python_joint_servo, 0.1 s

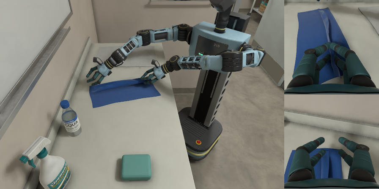R joints 83 44 -79 66 -142 61 -29, 737 -418 976, 70 -40 -59, -50 -87 0, 33, tips 19 -25 131, 19 25 131, -19 25 131, -19 -25 131. L joints 107 -2 -113 96 -139 38 -3, 485 -215 947, 56 -62 -56, -74 -67 0, 0, tips 19 2 131, 19 -8 132, -19 -8 133, -19 5 132. Torso joints 629. Camera 1187 422 1657, -55 -51 -66, -69 73 1
right.servo_j([1.443, 0.776, -1.380, 1.145, -2.485, 1.060, -0.498])
right.gripper.move(0.033)
right.move_thumb(0.019, -0.025, 0.131)
right.move_index(0.019, 0.025, 0.131)
right.move_middle(-0.019, 0.025, 0.131)
right.move_ring(-0.019, -0.025, 0.131)
left.servo_j([1.876, -0.028, -1.973, 1.675, -2.427, 0.666, -0.054])
left.gripper.move(0.000)
left.move_thumb(0.019, 0.002, 0.131)
left.move_index(0.019, -0.008, 0.132)
left.move_middle(-0.019, -0.008, 0.133)
left.move_ring(-0.019, 0.005, 0.132)
torso.move(0.629)

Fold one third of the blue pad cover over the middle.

right.servo_j([1.443, 0.777, -1.380, 1.145, -2.486, 1.060, -0.497])
left.servo_j([1.867, -0.027, -1.977, 1.675, -2.438, 0.666, -0.051])
left.move_thumb(0.019, -0.022, 0.116)
left.move_index(0.019, 0.029, 0.107)
left.move_middle(-0.019, 0.029, 0.107)
left.move_ring(-0.019, -0.030, 0.106)
